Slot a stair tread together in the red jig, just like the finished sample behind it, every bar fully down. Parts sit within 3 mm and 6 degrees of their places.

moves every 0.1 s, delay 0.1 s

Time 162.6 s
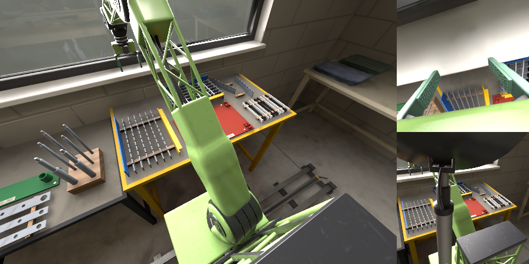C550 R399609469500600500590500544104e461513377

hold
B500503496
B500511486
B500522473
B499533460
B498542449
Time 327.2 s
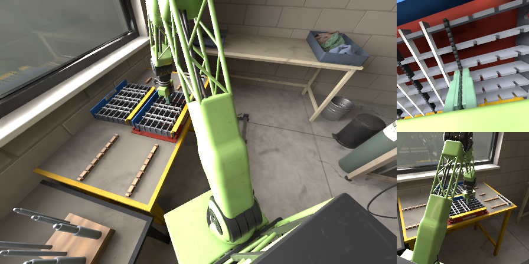C550 R455651431500600500529500596003e485497368

hold
R500506500
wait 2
R502505500
R503504499
R502505499
R500506500
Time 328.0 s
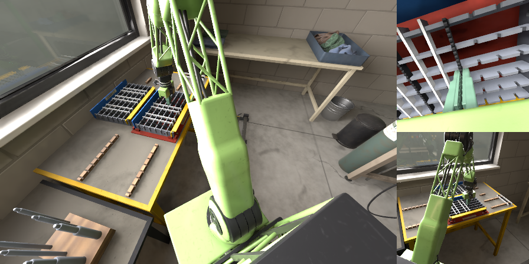C550 R455652431499600500529500596003e485496368

hold
R499506501
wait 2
R499497501
R499488501
R500482500
R500483499
R500491500
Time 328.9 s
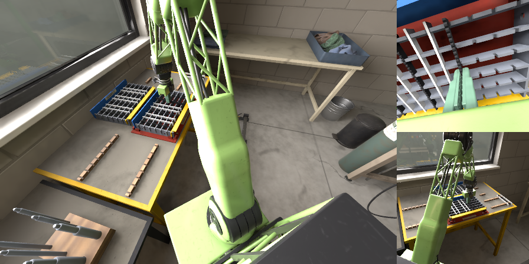C550 R455646431500600500529500596003e487494364

R500497500
hold
hold
R500501500500500498500
R500503500499500497500
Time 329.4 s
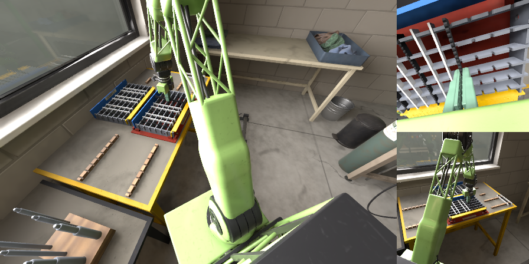C550 R455645431500600500529500596003e487494364

R500507500499500497500
R500510500
R500512500500500499500
R500512500
R500511500
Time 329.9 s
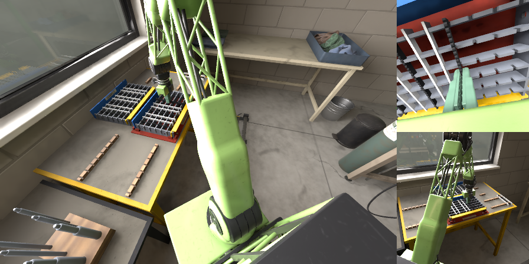C550 R455650431504600499529500596003e484497367

R500508500
R501506499
hold
hold
R502505499
R503504499
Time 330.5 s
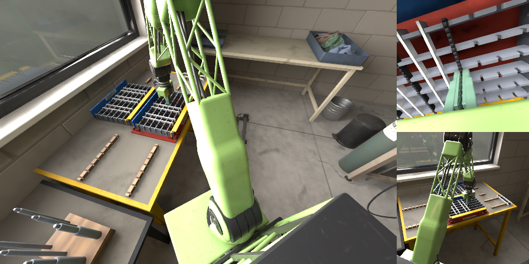C550 R455652432504600500529499596003e484497368

hold
R501505499
R500505500
R499505500
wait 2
R498503500
R498501501500500500500
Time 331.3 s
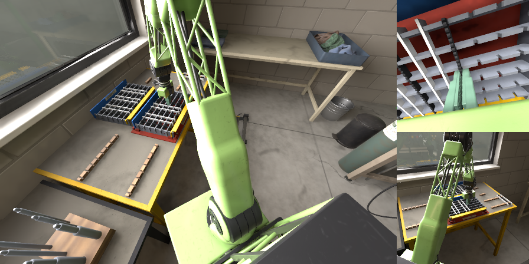C550 R455652431504600499529499596003e484497368

R498500501
R498500501500500500510
R498500501500500500507
hold
R500500500
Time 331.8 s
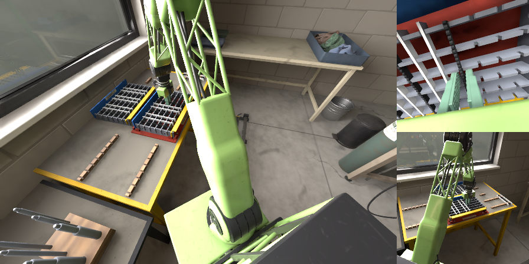C550 R455652432504600499529500596013e484497368

hold
R502500499
R504500498
R503500499
hold
R500500500500500500487
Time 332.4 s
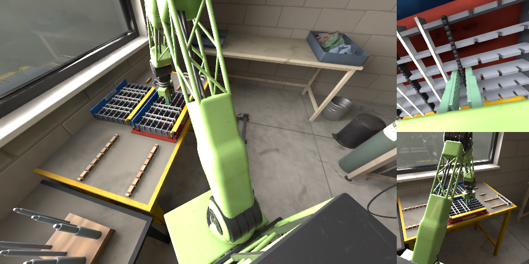C550 R456652431504600499529500596013e484497368

hold
hold
hold
hold
hold
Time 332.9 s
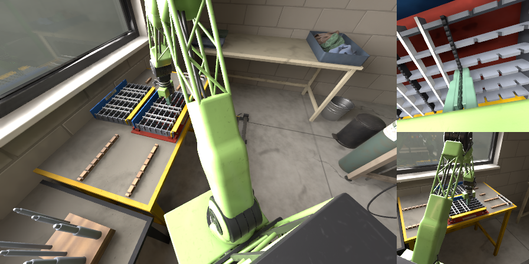C550 R456652431504600499529500596003e484497368

hold
hold
R498500501
R496500501
R495500502
hold
R496500502
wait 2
R498499501
R500498500
hold
R499498500
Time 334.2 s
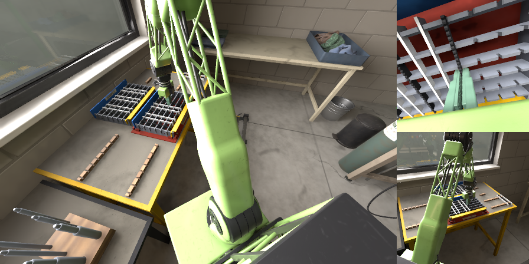C550 R456651431503600499529499596003e485497367

R497499501
R496500501
hold
R499502500
R500502500
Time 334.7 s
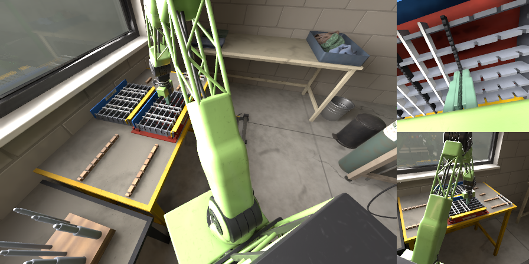C550 R455651432504600499529500596003e484497368

hold
hold
R499500500500500501510
R499500500500500501507
hold
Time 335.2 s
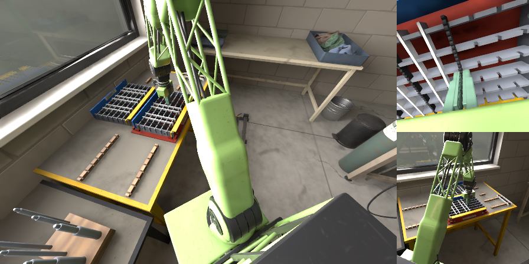C550 R455651432504600499529500596013e484497368

R500501500
hold
R502500499
R504500499
hold
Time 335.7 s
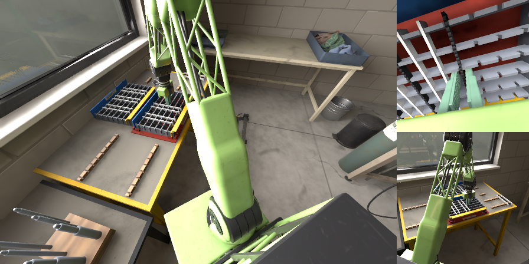C550 R456652431503600499529500596013e484497368

hold
R500500500500500500487
hold
hold
hold
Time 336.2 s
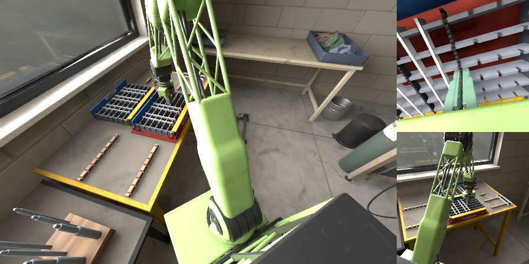C550 R456652431503600499529500596003e484497368

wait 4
R500501500
R500502500
hold
hold
R500501500500500500510
R500501500500500500509
R500500500
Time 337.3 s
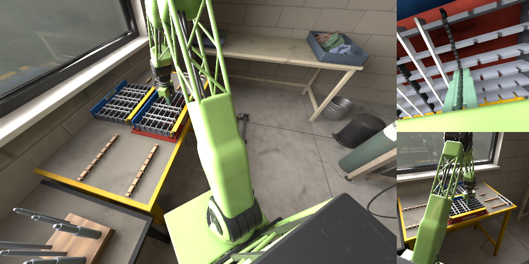C550 R456652431503600499529500596015e484497368

R500497500
R500487500
R500477501
R504468508
R508466519
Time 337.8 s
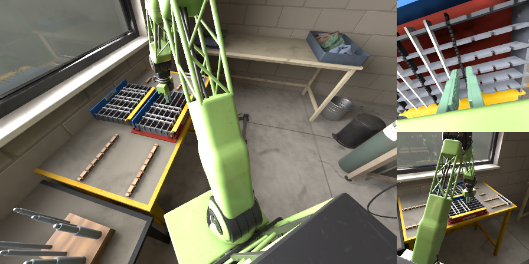C550 R457640434503600499529500596015e488493363

R515479533
R519495545
R521505551500500501500
R521506550
R521507549
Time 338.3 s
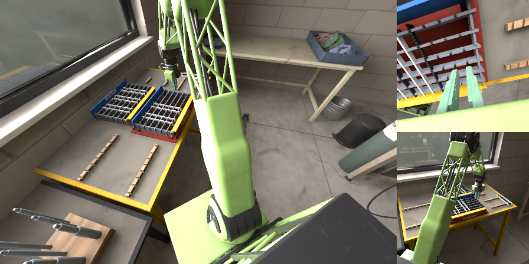C550 R468638459502600499529500596015e494499375

R521508550
R522507549
R521507549501500501500
R521507550
R521507550
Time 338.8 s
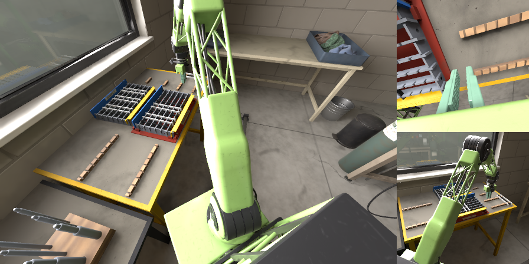C550 R479642484501600499529500596015e500512393

R521508549
R521507549
R521507549501499501500
R521508548
R519509544
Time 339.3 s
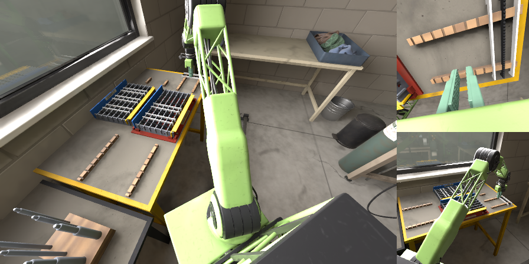C550 R491646511500600499528501596015e507529410

R515510538
R511510526
R506509515
R502505506
hold
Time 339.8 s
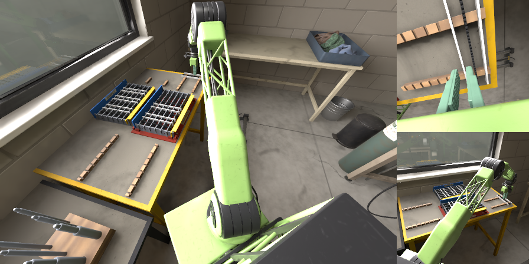C550 R497650523500600500528500596015e510541419

hold
R500500500
R499502500
R494508501
R489514502
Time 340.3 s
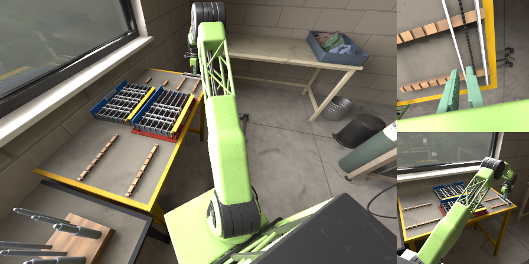C550 R496652524500600500528500596015e509541419

R488518503
R489517503
R491515502
R494512501
R497507501
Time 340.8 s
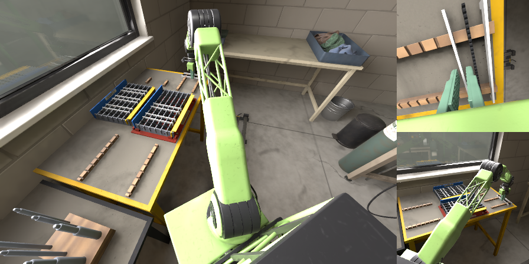C550 R490661525500600500528500596015e506547422

hold
hold
R501499500500501500485
R500500500
R500500500
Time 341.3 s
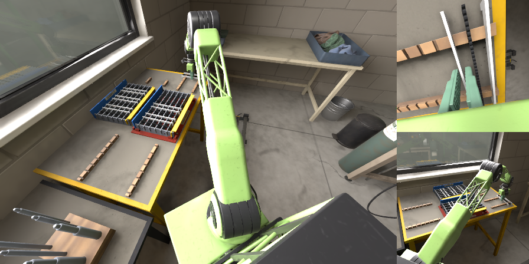C550 R490661525500600500529500596003e506547422

hold
hold
hold
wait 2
R500490500
R500478499
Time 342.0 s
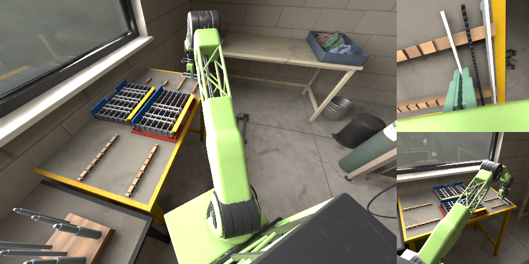C550 R490660525500600500529500596003e506546422

R499464497
R497458493
R492466477
R486481461
R482491453
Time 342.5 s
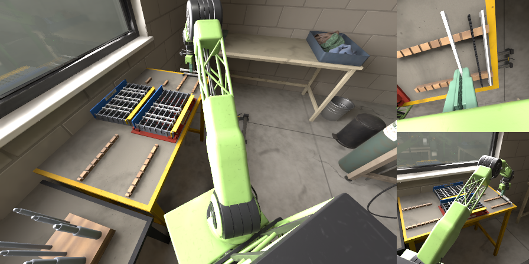C550 R486643515500600500529499596003e505531411

R482496452
R483499452
R482499451
R482499451
R482499452
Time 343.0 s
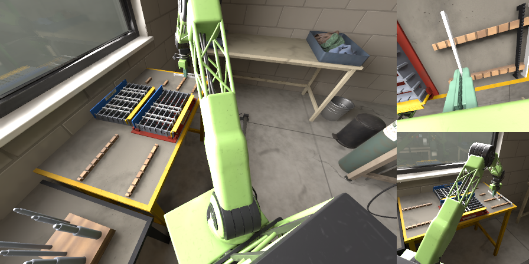C550 R477642491500600501529499596003e499514395

R482499452
R482499452
R483499452
R483499453
R482499452
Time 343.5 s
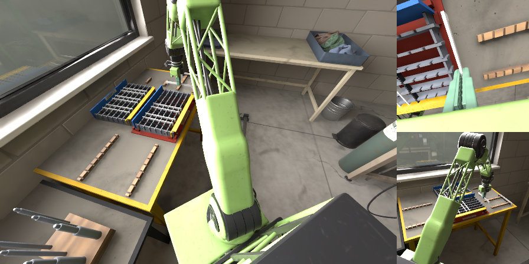C550 R466641462500600501529499596003e494502379

R482500453
R485502458
R487504465
R491505476
R495506486
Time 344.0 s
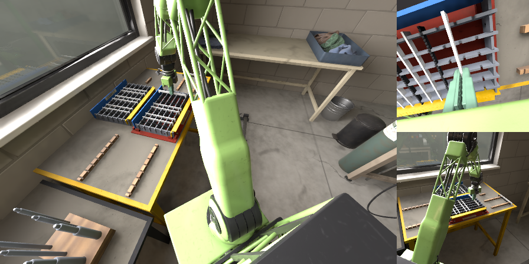C550 R458643442500600500529499596003e489496368

R498505494
hold
hold
hold
R500504500500499500500
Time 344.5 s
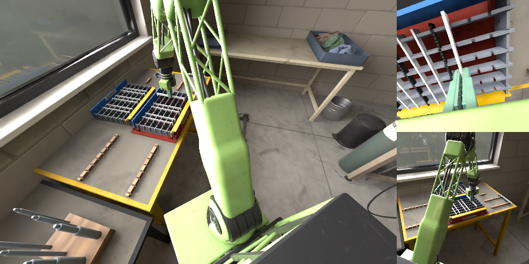C550 R457644439500600500529500596003e488496368

R500509500
R500511500
R500510500
R500510500
R500510501
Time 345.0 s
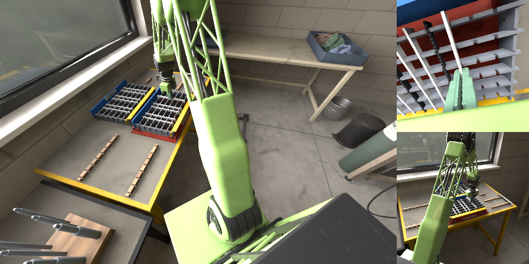C550 R457651439500600500528500596003e487498371

R500509500
R500507500
hold
hold
R500502500500500501510
R500502500500500501509
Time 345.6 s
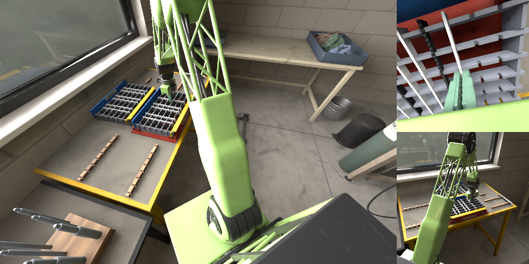C550 R457652439500600500528500596003e486499372

R500501500
R500497500
R500488500
R501478501
R503467506
